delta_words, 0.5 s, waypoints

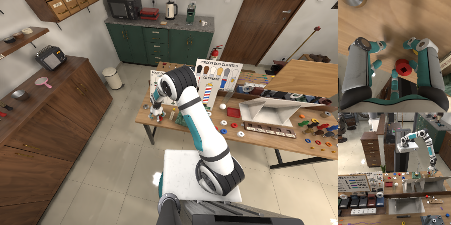R -110 856 524, -9 99 8, 76 12 -63, 77, tips 0 -44 146, 42 -14 147, 28 39 147, -28 39 147, -41 -14 147. Base. Camera 888, 0 84 54, 100 0 0

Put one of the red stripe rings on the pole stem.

R up 13 close 17t500500500i501500500m494496499r506495499l500500500 B500500500
